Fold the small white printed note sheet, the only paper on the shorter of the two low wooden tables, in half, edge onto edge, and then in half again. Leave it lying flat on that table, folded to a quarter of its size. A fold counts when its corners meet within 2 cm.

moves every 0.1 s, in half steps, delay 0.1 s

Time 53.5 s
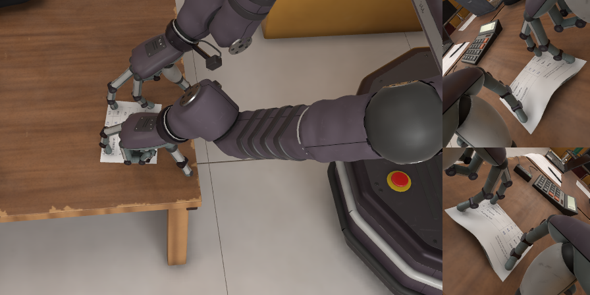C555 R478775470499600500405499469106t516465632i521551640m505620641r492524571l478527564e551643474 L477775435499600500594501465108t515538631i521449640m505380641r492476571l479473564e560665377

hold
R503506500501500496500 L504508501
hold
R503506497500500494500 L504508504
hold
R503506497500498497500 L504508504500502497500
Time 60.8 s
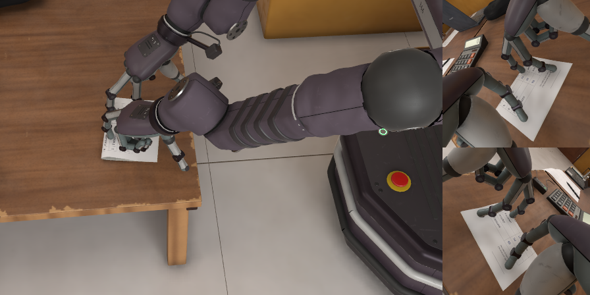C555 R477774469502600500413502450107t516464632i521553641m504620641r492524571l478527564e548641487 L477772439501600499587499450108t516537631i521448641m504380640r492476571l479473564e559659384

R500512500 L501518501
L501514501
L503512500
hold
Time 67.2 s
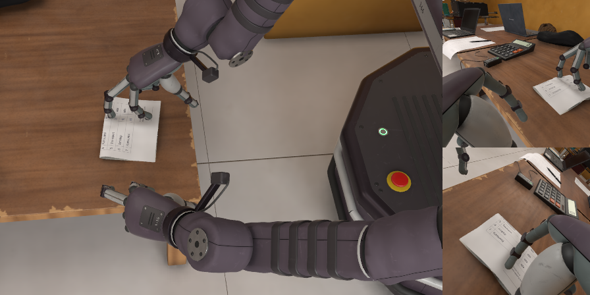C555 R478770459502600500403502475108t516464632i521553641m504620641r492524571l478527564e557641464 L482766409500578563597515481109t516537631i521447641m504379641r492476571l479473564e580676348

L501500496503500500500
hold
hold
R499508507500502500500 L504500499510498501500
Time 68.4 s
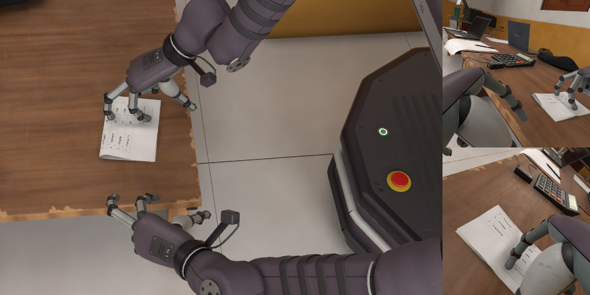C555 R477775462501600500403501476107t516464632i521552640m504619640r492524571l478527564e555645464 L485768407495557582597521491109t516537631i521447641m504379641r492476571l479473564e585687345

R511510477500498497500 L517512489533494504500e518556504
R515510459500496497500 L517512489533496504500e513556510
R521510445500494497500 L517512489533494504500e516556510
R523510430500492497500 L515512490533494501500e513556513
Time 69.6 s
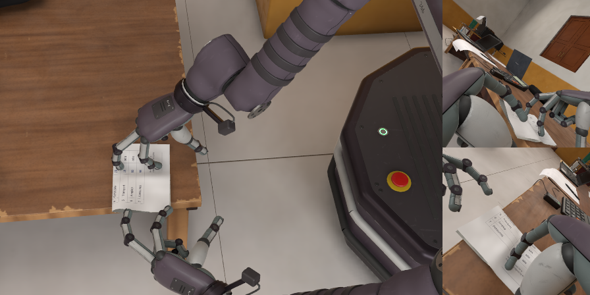C555 R484775433500600500406500467106t516464632i521551640m503619641r492524571l478527564e566649448 L491771403486510598596525511109t516537631i521447641m504379641r492476571l479473564e590711351

R528510423500490497500
R523510436
R521510447501494496500 L500498500
R517510466501496496500
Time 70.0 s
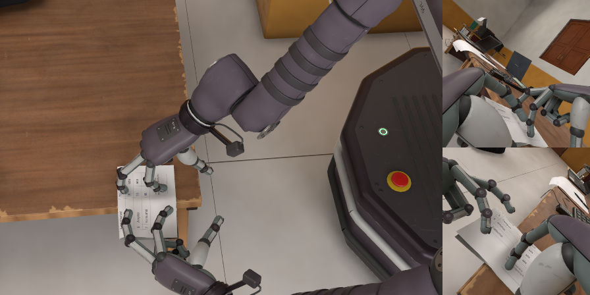C555 R487775421500600500407500463106t516464632i521551640m503619641r492524571l478527564e571652442 L491771403486509599596525512109t516537631i521447641m504379641r492476571l479473564e591713352

hold
hold
hold
hold
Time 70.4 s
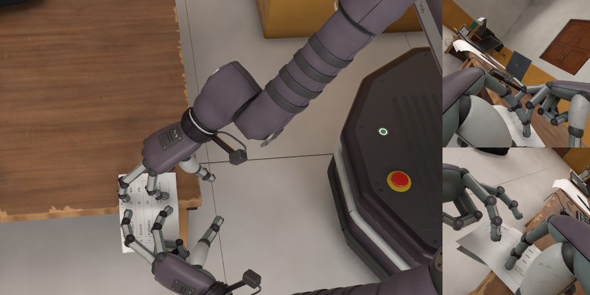C555 R488775418500600500407500462106t516464632i521551640m503619641r492524571l478527564e572652441 L491771403486509599596525512109t516537631i521447641m504379641r492476571l479473564e591713352

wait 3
L499496501
hold
hold
R507510496 L500518503
R507510493 L500540506
R507510490 L500558511
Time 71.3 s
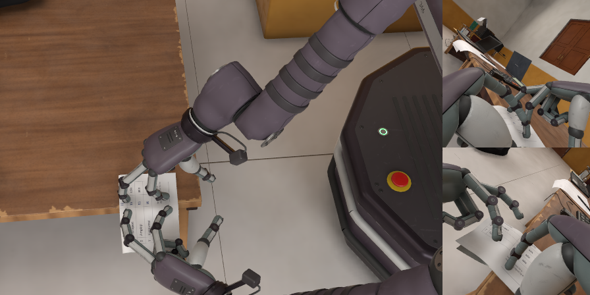C555 R488775418500600500407500462106t516464632i521551640m503619641r492524571l478527564e572652441 L491771403486509599596525512109t516537631i521447641m504379641r492476571l479473564e590713352

R508510491 L500560514
R507510493 L499552518
L497540523
L499526524e498532537
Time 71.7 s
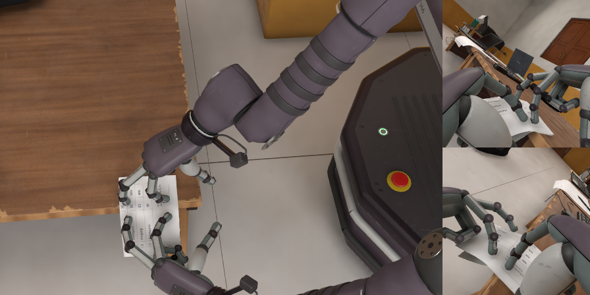C555 R488775417500600500407500462106t516464632i521551640m503619641r492524571l478527564e573653440 L491780405486509599596525512109t516537631i521447641m504379641r492476571l479473564e588720361

R507510499 L497516523
L497508520
L499504516
L499500513
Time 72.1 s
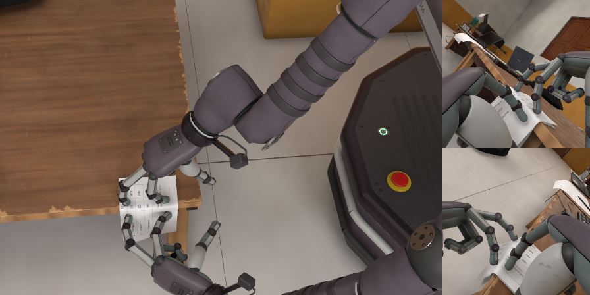C555 R488775417500600500407500462106t516464632i521551640m503619641r492524571l478527564e573653440 L490784408486509599596525511109t516537631i521447641m504379641r492476571l479473564e588724366

L499496510
hold
L500496506
hold
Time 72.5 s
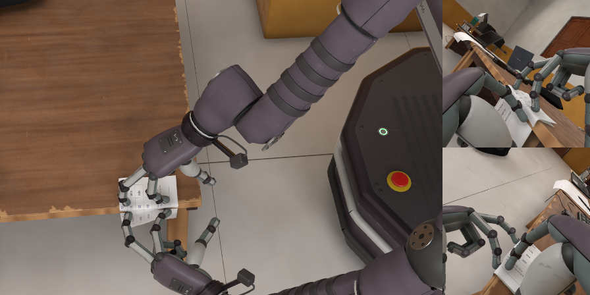C555 R488775417500600500407500462106t516464632i521551640m503619641r492524571l478527564e573653440 L490784410486509599596525512109t516537631i521448641m504379641r492476571l479473564e588724366

hold
hold
hold
R506502500
R507494501
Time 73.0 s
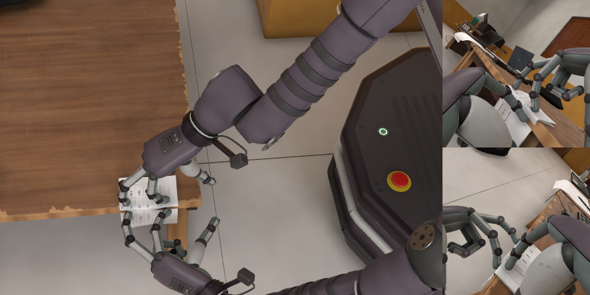C555 R488775417500600500407500462106t516463632i521551640m503619641r492524571l478527564e573653440 L490784410486509599596525512108t516537631i520448641m504380641r492476571l479473564e588724365

R506492503
R503492506
R501494507
R500498508 L500498503500500500500
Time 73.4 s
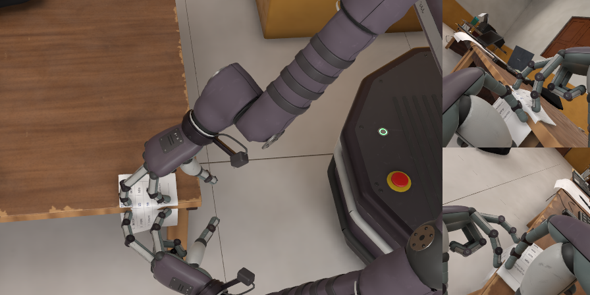C555 R489774417501600501408501462108t516463632i521553641m504620641r492524571l478527564e573652441 L490784410486509599596525512108t516537631i520448641m504380641r492476571l479473564e588724365

R501506507
R500514506 L501498501
R500514503 L501498499
L501498496
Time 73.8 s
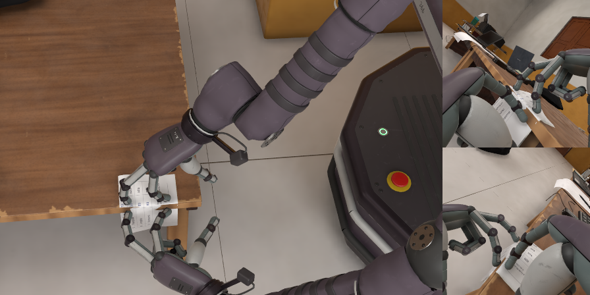C555 R489775418501600500408501462107t516463632i521552640m504620641r492524571l478527564e572651441 L490784410486509599596525512108t516537631i520448641m504380641r492476571l479473564e588724365

R503510506 L503500489
R501510507 L504500482
R502510513 L503502480
R502510518 L503502483
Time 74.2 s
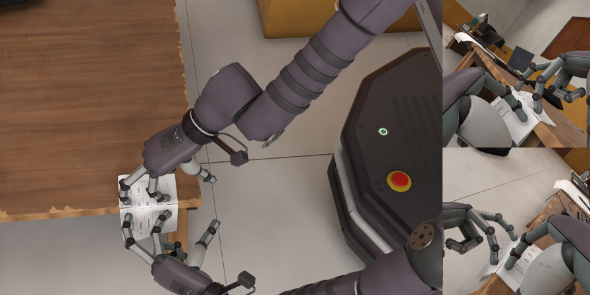C555 R488775418500600500408500462107t516463632i521551640m504619640r492524571l478527564e572652441 L490784408486509599596525512109t516537631i521448641m504379641r492476571l479473564e588724366

R500510523 L501504490
R499510527
R502510524
hold
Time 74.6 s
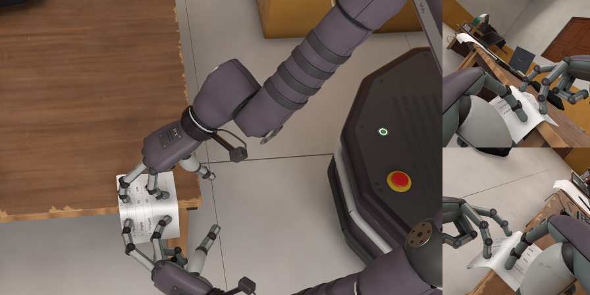C555 R488775420500600500408500461107t516463632i521551640m505620640r492524571l478527564e571651442 L490785406486509599596525512109t516537631i521447641m504379641r492476571l479473564e588725367

hold
hold
R503510508
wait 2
R503510511 L501496499
R503510517 L501492499
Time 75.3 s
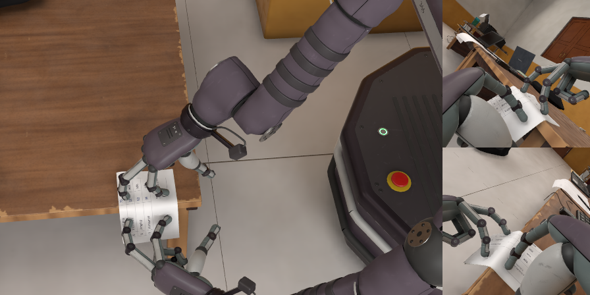C555 R488775420500600500408500461107t516463632i521552640m505620640r492524571l478527564e570651443 L490785406486509599596525512109t516537631i521447641m504379641r492476571l479473564e587725367

R503510520 L500490503
R503510520 L499490510
L499492516
L497494520
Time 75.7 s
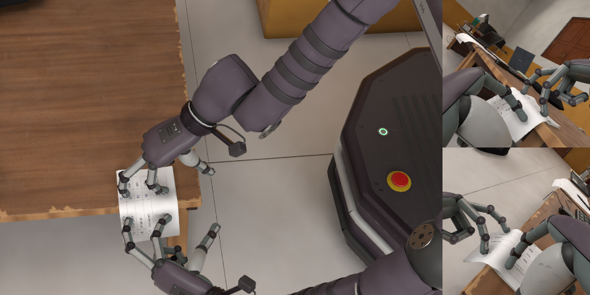C555 R488775422500600500408500461108t516463632i521552640m505620640r492524571l478527564e570650444 L490784407486509599596525512109t516537631i521447641m504379641r492476571l479473564e588724366

L499498518
L497498517
R503510508 L499496513
L500492508
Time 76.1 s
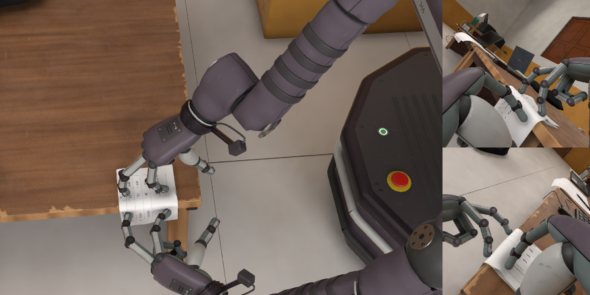C555 R488775422500600500408500461107t516463632i521552640m505620640r492524571l478527564e569650444 L490783410485509599596525512109t516537631i521447641m504379641r492476571l479473564e587723365

R503510511 L500488506
L501486504
L500486503
L500488503
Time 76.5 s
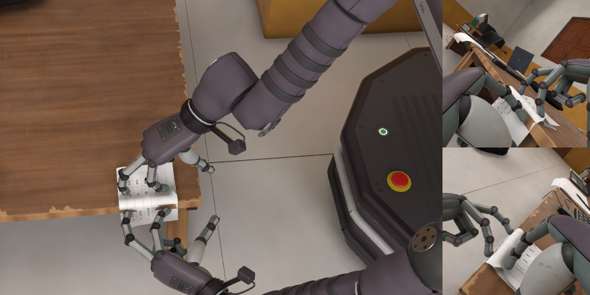C555 R487775423500600500408500461107t516463631i521552640m505620640r492524571l478527564e569650444 L490782410485509599596525512109t516537631i520448641m503380641r492476571l479473564e588722364

hold
hold
hold
L501496504
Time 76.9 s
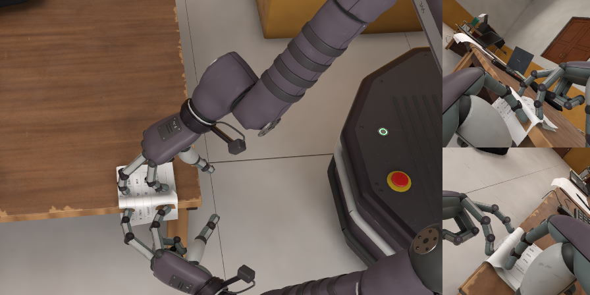C555 R487775423500600500408500461107t516463631i521552640m505620640r492524571l478527564e569650444 L490781410485509599596525512108t516537631i520448641m503380641r492476571l479473564e588721362

hold
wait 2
L501502504
L501506507
L503508508
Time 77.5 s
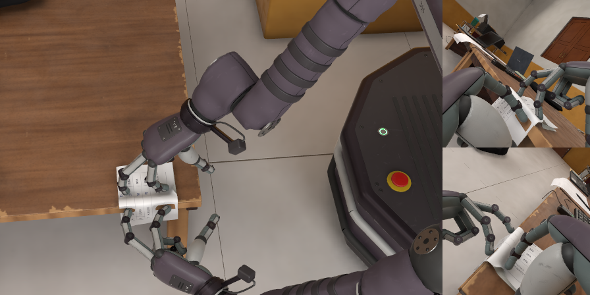C555 R487775423500600500408500461107t516463631i521551640m505620640r492524571l478527564e569650444 L490781410485509599596525512109t516537631i520448641m503380641r492476571l479473564e588721362

R504508504 L503510508
R506504503 Li501500500
R504498501 L501506507i501500499
R504492504 Li501500499
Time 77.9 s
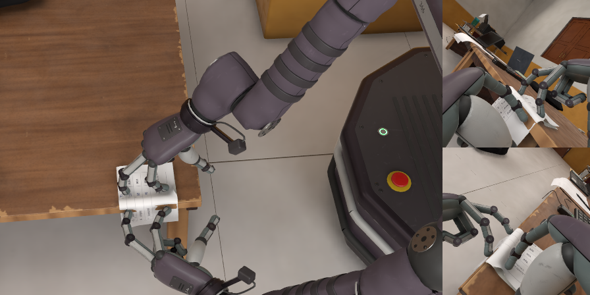C555 R488775423500600500408500462108t516463631i521552640m504620640r492524571l478527564e569650444 L490783410485509598596525512109t516537631i521447641m503380641r492476571l479473564e588722364

R503486506 L501502507
R500486508 Li500501500
R499490510
R500500508
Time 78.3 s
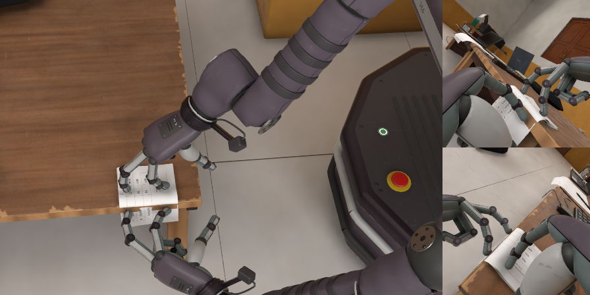C555 R488774424501600500408501462108t516463631i521553641m504620641r492524571l478527564e569649445 L490783410485508598596525513109t516537631i522447640m504379641r492476571l479473564e587723364

R500506506 Li499500501
R500514503
R500516500
R500514500
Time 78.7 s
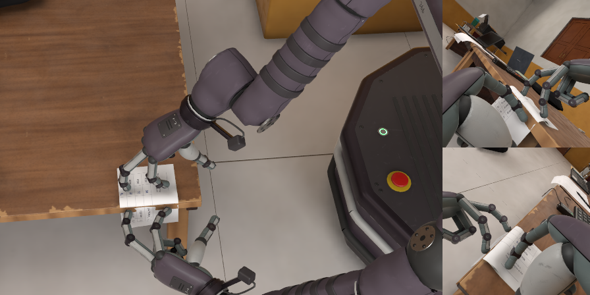C555 R488775425501600500408501462108t516463631i521552641m504620641r492524571l478527564e569649445 L490783410485508599596525512109t516537631i521448640m504379641r492476571l479473564e587723364

hold
Li501499501
hold
hold
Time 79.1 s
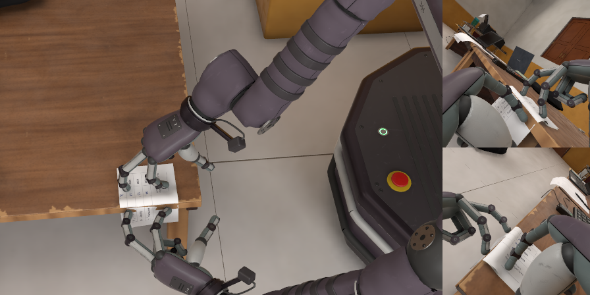C555 R487775424500600500408500462106t516463631i521551640m504618641r492524571l478527564e569650445 L490783410485509598596525512109t516537631i521448641m504379641r492476571l479473564e587723364

L503498500i500498501
L504496493
R504510499 L505492483e506500491
R507510493 L505486474i499500500e508496486
R508510483 L504480470i500501499e510490479
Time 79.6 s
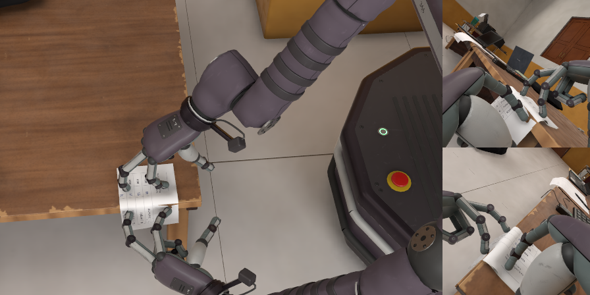C555 R487775424500600500408500462106t516463631i521551640m504618641r492524571l478527564e569650444 L490783409486509599596525512109t516537631i521446641m504379641r492476571l479473564e588723364

R510510473 L504476476
R510510467 L501476484
R510510467 L501478493
R510510473
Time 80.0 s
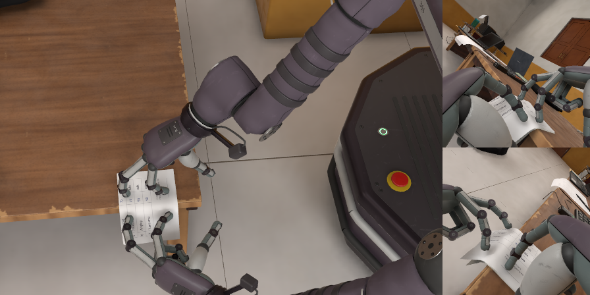C555 R488775421500600500407500462106t516463631i521551640m503619641r492524571l478527564e571651443 L491780405486509599596525512109t516537631i521447640m504379641r492476571l479473564e589721360

R508510480 L501492501
hold
hold
R507510499
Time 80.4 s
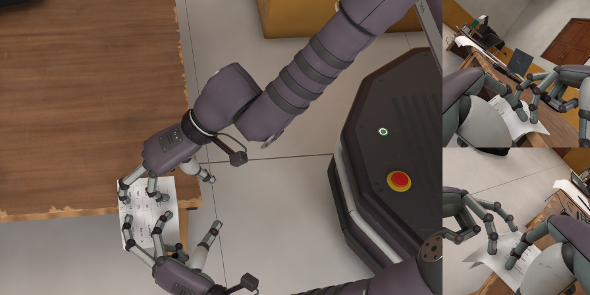C555 R488775417500600500407500462106t516463631i521551640m503619641r492524571l478527564e572652441 L491779405486509599596525512109t516537631i521447640m504379641r492476571l479473564e589719359

hold
hold
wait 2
R506510500 L500502506
L500510511
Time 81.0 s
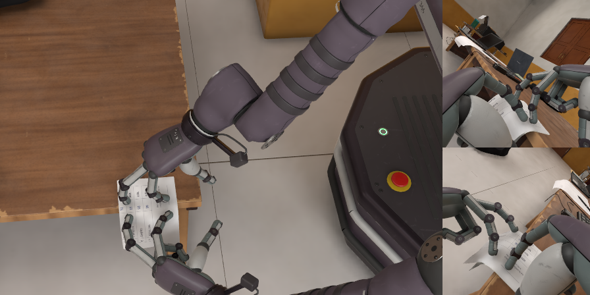C555 R488775417500600500407500462107t516463631i521551640m503619641r492524571l478527564e572653441 L491779405486509599596525512109t516537631i521447640m504379641r492476571l479473564e589719359

L499516516
L499520516
L497520514
L497518517
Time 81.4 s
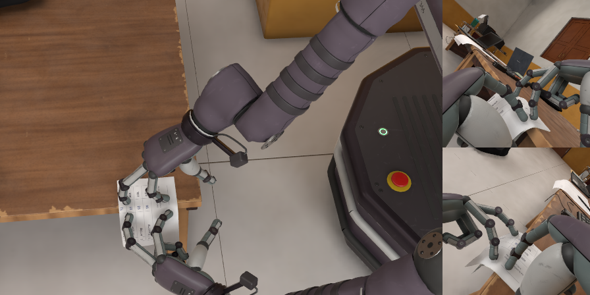C555 R488775417500600500407500462107t516463631i521551640m503619641r492524571l478527564e572653440 L491781407486509599596525512109t516537631i521447640m504379641r492476571l479473564e589721361

L497514517
L497510517
L499504516
L499500513
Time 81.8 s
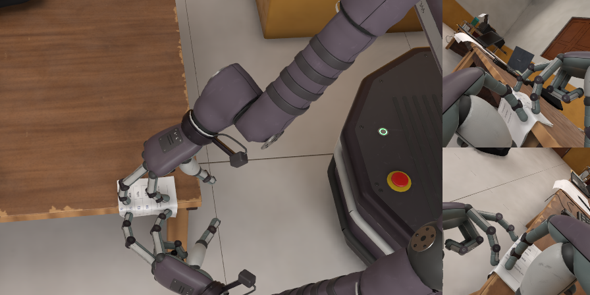C555 R488775417500600500407500462107t516463631i521551640m503619641r492524571l478527564e573653440 L490783409486509599596525512109t516537631i521447640m504379641r492476571l479473564e588723365

hold
L501498507
hold
R507510499
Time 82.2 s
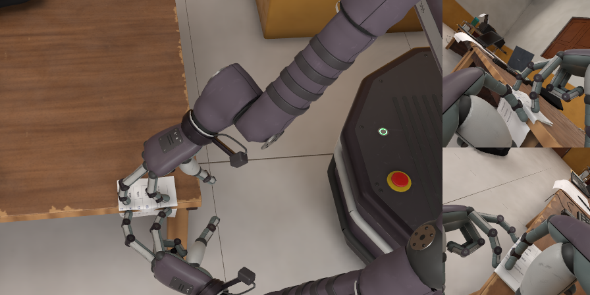C555 R488775417500600500407500462107t516463631i521551640m503619641r492524571l478527564e573653440 L490783410485509599596525512109t516537631i521448640m504379641r492476571l479473564e588723365

hold
hold
R506510503 L503498497
R504510507 L503500489
R503510517 L504504482
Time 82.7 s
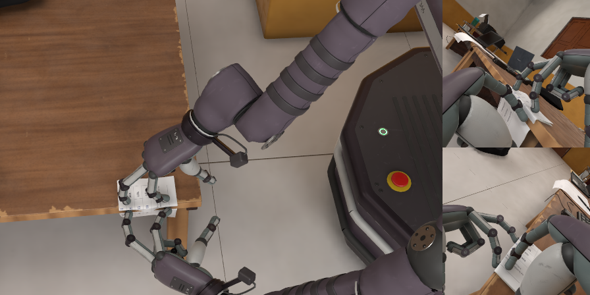C555 R488775417500600500407500462107t516463631i521551640m503619641r492524571l478527564e572653441 L490784410485509599596525512109t516537631i521447640m504379641r492476571l479473564e588723365

R502510527 L504506479
R502510533 L503508486
R500510531 L501510496
R502510524 L499506507
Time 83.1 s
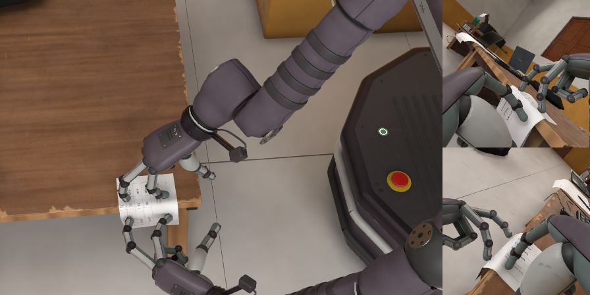C555 R488775420500600500408500461107t516463631i521552640m505620641r492524571l478527564e571651443 L491785407486509599596525512109t516537631i521447640m504379641r492476571l479473564e587725367

L499506516
R504510510 L497502520
R506510503 L497500520
R506510497 L497496514
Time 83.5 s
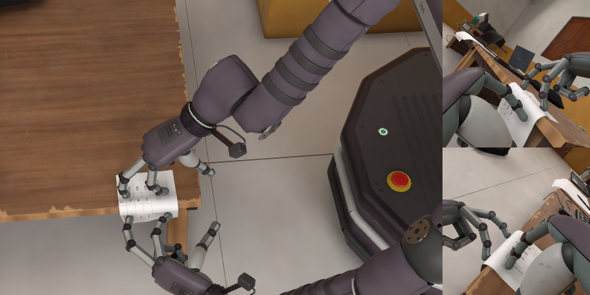C555 R488775421500600500408500461107t516463631i521552640m505620641r492524571l478527564e570651443 L490786409486509599596525512109t516537631i521447640m504379641r492476571l479473564e587726368

R507510490 L500494508
R508510486 L500490503
R507510484 L501488501m501501500e507498487
R507510487 Lm502501500e506500491
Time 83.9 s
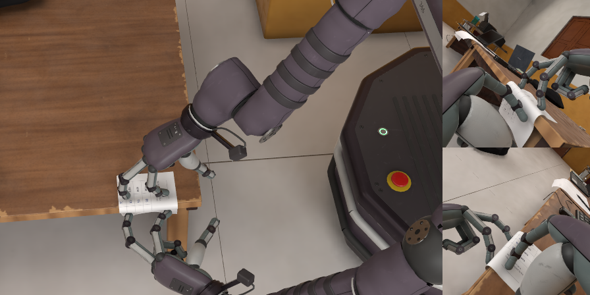C555 R488775420500600500408500462107t516463631i521552640m503619641r492524571l478527564e571651442 L490786410485509599596525512108t516537631i521448640m503380641r492476571l479473564e587725368

Li500499501m504500499
Li500498502m505500499
Li500497502m507499499
Li501496503m502500501
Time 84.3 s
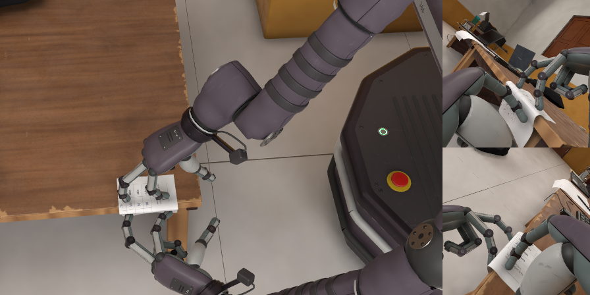C555 R488775419500600500408500462107t516463631i521551640m503619641r492524571l478527564e572652441 L490785410485509598596524512108t516537631i520449641m505379640r492476571l479473564e588725366

Li502494502m499501501
Li503493502
Li502495500
Li500498500m499501500
Li499499500
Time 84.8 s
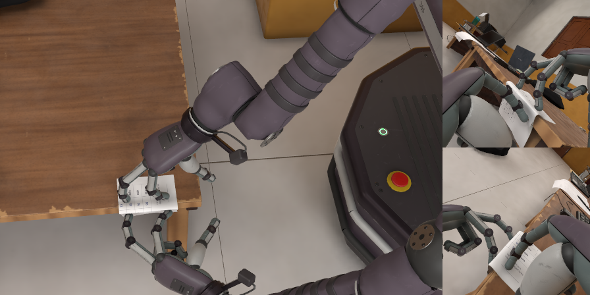C555 R488775418500600500407500462107t516463631i521551640m503619641r492524571l478527564e572652441 L490785410485509598596525512109t516537631i522448640m504379640r492476571l479473564e588725366

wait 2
L500496503
R506508500 L501494501
R506506500 L501492501
R506502500 L501488501
R506498497500498497500 L501486501
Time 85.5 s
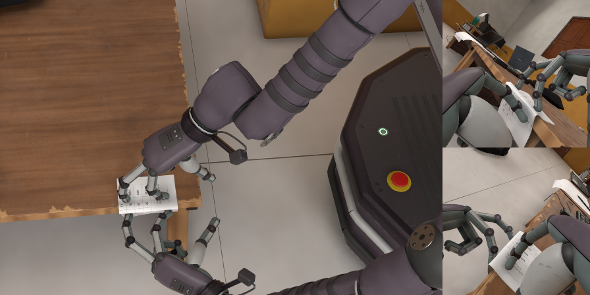C555 R488775418500600500407500462107t516463631i521551640m503619641r492524571l478527564e572652441 L490784410485509599596525512108t516537631i521449640m503380640r492476571l479473564e588724366

R506492494500498500500 L501482499
R504488490 L501484493
R504484487 L501482490
R503482483 L500478489
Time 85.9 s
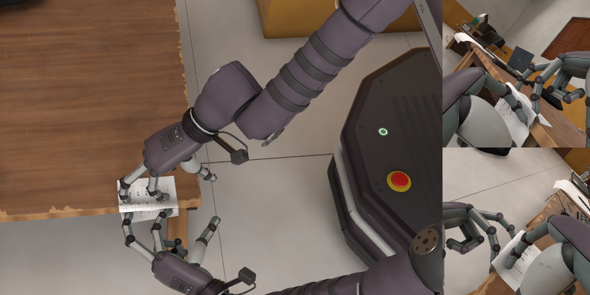C555 R489774418500600500408500461108t516463631i521553641m503620641r492524571l478527564e572651441 L490782409485509599596525512108t516537631i521449640m503380640r492476571l479473564e588722363

R504480482 L501474490
R505480480 L501472490
R505480483 L503472491
R503484489 L503480494
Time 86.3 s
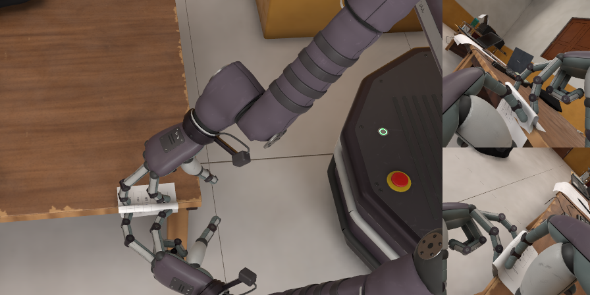C555 R489771415500600500408500461108t516463631i521553641m503621641r492524571l478527564e574650440 L490779407485509599596525512108t516537631i521448640m504380640r492476571l479473564e589719359

R501490493
hold
hold
hold
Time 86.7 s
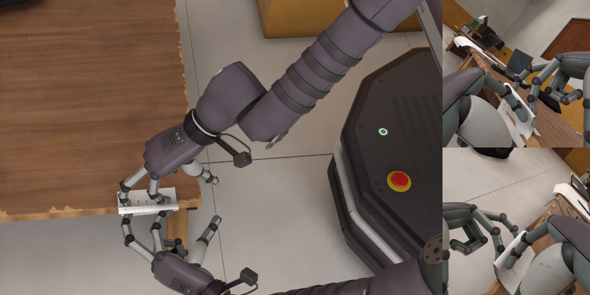C555 R489770413500600500408500461108t516463631i521553641m503621641r492524571l478527564e575649440 L490777407485509599596525512108t516537631i521448640m504380640r492476571l479473564e589718357

hold
R501488499 L500488500
R501476499 L501476499
R501464499 L501464499
R501458501 L501456501e511474469
R500456506 L499454507
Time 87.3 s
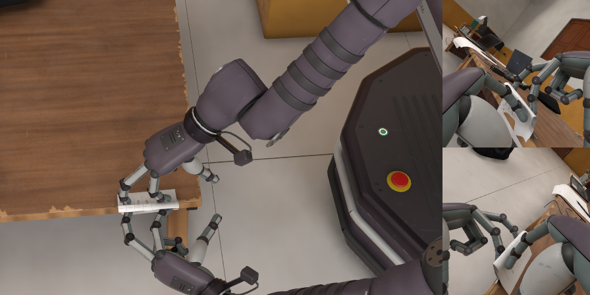C555 R489768413500600500408500461108t516463631i521553641m503620641r492524571l478527564e575647440 L490775406485509599596525512108t516537631i521448640m504380640r492476571l479473564e590715355

R499456513 L499456513
R499462524 L497460525
R496470533 L496468533
R495482542 L495480542
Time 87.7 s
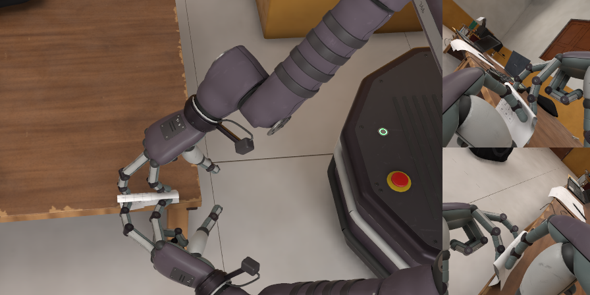C555 R489761415500600500408500461108t516463631i521553641m503620641r492524571l478527564e576641442 L490768408485509599596525512108t516537631i521448640m504380640r492476571l479473564e591711351

R493490547 L493490547
R496496538 L495494537
hold
L500498511
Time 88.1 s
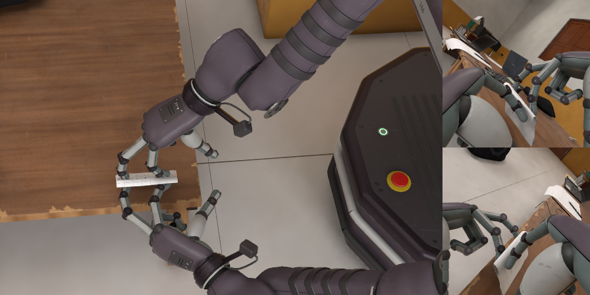C555 R488759421500600500408500461108t516463631i521553641m504620641r492524571l478527564e574637446 L489766414486509599596525512108t516537631i521448640m504380640r492476571l479473564e590710351

hold
hold
hold
R500498500 L500498500
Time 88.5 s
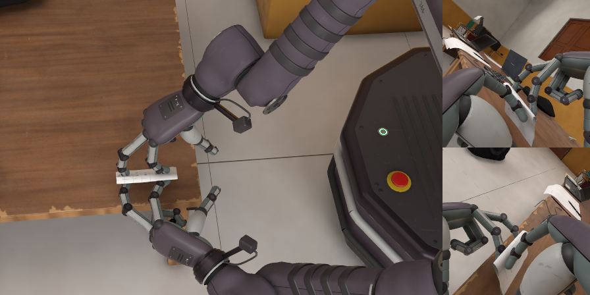C555 R488759422500600500408500461108t516463631i521553641m504620641r492524571l478527564e573637446 L489766415485509599596525512108t516537631i521448640m504380640r492476571l479473564e590710351

hold
R500504506 L500504506
R497514517 L499514518
R499526521 L499524521e495526523
R497536517 L499534518e493532530
R500540506 L500538506e493532530
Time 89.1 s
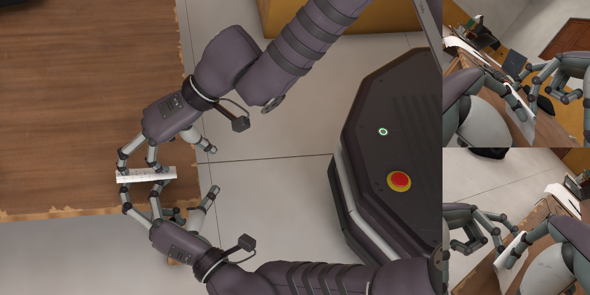C555 R488762424500600500408500461108t516463631i521552641m504620641r492524571l478527564e571639447 L489769418486509599596525512109t516537631i521448640m504380640r492476571l479473564e590713353

R501540496 L501540496e493530530
R503536489 L503536489
R503530486 L503530486
R501526493 L503522486
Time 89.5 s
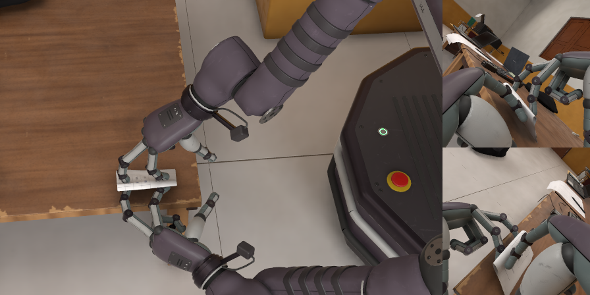C555 R488768424500600500408500461108t516463631i521553641m504620641r492524571l478527564e571643446 L489775417486509599596525512109t516537631i521448640m504380640r492476571l479473564e589716356

R500524506 L504512490
R497524517 L504506490
R497524520 L504500484
R499524518 L504500476
